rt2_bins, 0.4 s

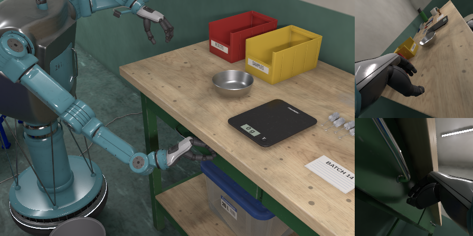R 799 -327 43, 92 15 -37, 36 5 93, 4, tips 15 36 124, 21 53 124, 4 57 125. L 544 99 244, 25 -4 -97, -96 14 -25, 44, tips 15 -17 125, 21 -76 125, 4 -77 125. Camera 928 -1336 846, -19 82 -55, 98 20 -4

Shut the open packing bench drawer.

0 118 116 129 128 128 128 175 128 120 128 128 141 127 128 137 128 128 128 128 128 128 128 138 128 128 128 128 128 128 128 128 128
